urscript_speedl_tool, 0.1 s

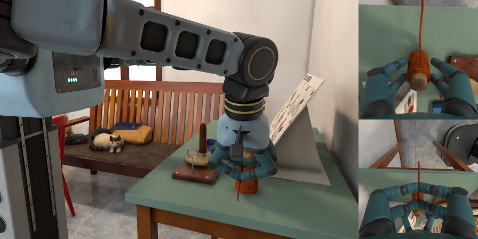R 115 204 443, 10 95 29, -95 0 31, 0, tips 19 -5 108, 19 5 108, -19 5 108, -19 -5 108. L 166 241 588, 0 100 0, -94 0 35, 45, tips 19 32 131, 19 -30 131, -19 -30 130, -19 30 130. Base. Camera 304, 0 21 98, 100 0 0

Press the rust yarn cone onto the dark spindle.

speedl(in_tool([0.000, 0.000, 0.000, 0.00, 0.00, 0.00]), a=5) # right
rq_move(255) # right
set_thumb([0.000, 0.000, 0.000]) # right
set_index([0.000, 0.000, 0.000]) # right
set_middle([0.000, 0.000, 0.000]) # right
set_ring([0.000, 0.000, 0.000]) # right
speedl(in_tool([0.000, 0.000, 0.000, 0.00, 0.00, 0.00]), a=5) # left
rq_move(135) # left
set_thumb([0.000, 0.000, 0.000]) # left
set_index([0.000, 0.000, 0.000]) # left
set_middle([0.000, 0.000, 0.000]) # left
set_ring([0.000, 0.000, 0.000]) # left
set_base([0.000, 0.000, 0.00])
